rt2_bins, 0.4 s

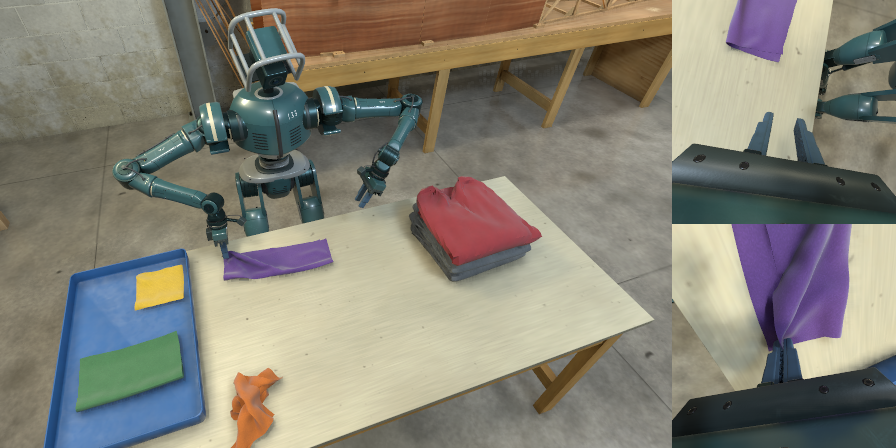R 359 -271 833, 24 -1 -97, 97 -3 24, 2. L 339 251 934, 0 -47 -88, -100 0 0, 30. Base. Camera 1403 -184 1938, -68 22 -70, 30 95 0

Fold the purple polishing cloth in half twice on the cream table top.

0 128 128 128 128 128 128 246 128 128 128 128 128 128 185 128 128 128
